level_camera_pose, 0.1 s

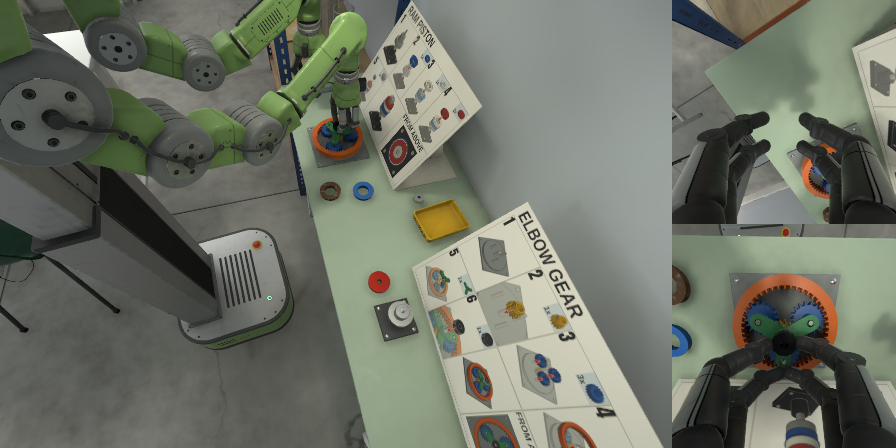R 28 651 670, 0 100 0, -28 0 96, 22, tips 17 -18 147, 18 20 146, -18 5 142, -18 -6 142. L -65 630 826, 0 100 0, 96 0 -28, 32, tips 18 24 147, 18 -24 147, -18 -24 147, -18 23 147. Base. Camera 727, 1 88 47, 100 -1 0
R507663418500600500472500596022t500500500i500500500m500500500r500500500 L484658457500600500596500472032t500500500i500500500m500500500r500500500 B500500500

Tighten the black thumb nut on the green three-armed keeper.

R507663417500600500481500598007t501518493i500477491m500490495r500510496 Lt500501500
